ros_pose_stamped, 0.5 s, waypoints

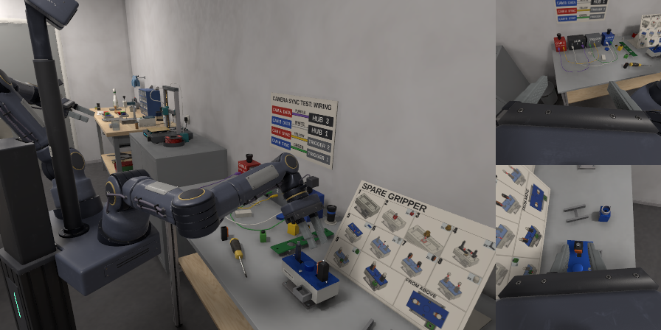R 271 -713 1043, -18 -61 -77, -96 28 0, 33. L 250 339 1285, 69 -58 -43, -66 -75 -6, 110. Base. Camera -451 -1004 1497, 77 56 -30, 59 -81 0
right_pose: {position: {x: 0.2711, y: -0.7132, z: 1.0434}, orientation: {x: 0.566, y: -0.752, z: 0.202, w: 0.269}}
right_gripper: {position: 0.0330}
left_pose: {position: {x: 0.2501, y: 0.3390, z: 1.2846}, orientation: {x: 0.788, y: -0.312, z: 0.505, w: 0.165}}
left_gripper: {position: 0.1100}
base: {forward: 0.0000, left: 0.0000, turn_left: 0.000}

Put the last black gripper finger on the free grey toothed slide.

right_pose: {position: {x: 0.2860, y: -0.6244, z: 1.0395}, orientation: {x: 0.761, y: -0.561, z: 0.265, w: 0.190}}
right_gripper: {position: 0.0660}
left_pose: {position: {x: 0.2495, y: 0.3399, z: 1.2843}, orientation: {x: 0.787, y: -0.311, z: 0.505, w: 0.166}}
base: {forward: 0.0000, left: 0.0001, turn_left: 0.000}
